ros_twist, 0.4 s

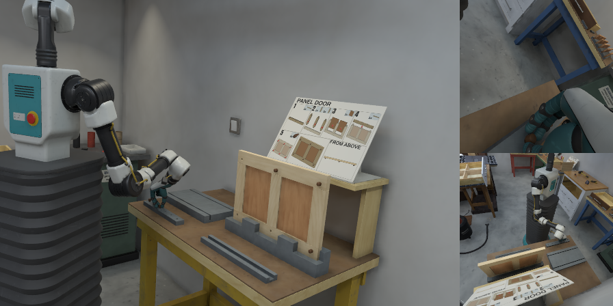R 437 -194 29, 17 0 -99, 1 100 0, 9, tips 15 33 125, 24 58 127, 7 56 126, -10 40 66, -22 39 60. Base. Camera -1019 -1048 607, 92 34 -19, 36 -93 8

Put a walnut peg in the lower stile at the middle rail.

twist: {linear: {x: 0.001, y: 0.000, z: 0.000}, angular: {x: 0.00, y: 0.00, z: 0.00}}
gripper: {position: 0.000}
thumb: {thumb_x: 0.006, thumb_y: 0.039, thumb_z: -0.012}
index: {index_x: -0.001, index_y: -0.012, index_z: -0.006}
middle: {middle_x: -0.002, middle_y: -0.008, middle_z: -0.007}
ring: {ring_x: 0.000, ring_y: 0.000, ring_z: -0.007}
little: {little_x: 0.001, little_y: -0.001, little_z: -0.007}
cmd_vel: {linear: {x: 0.000, y: 0.000}, angular: {z: 0.000}}
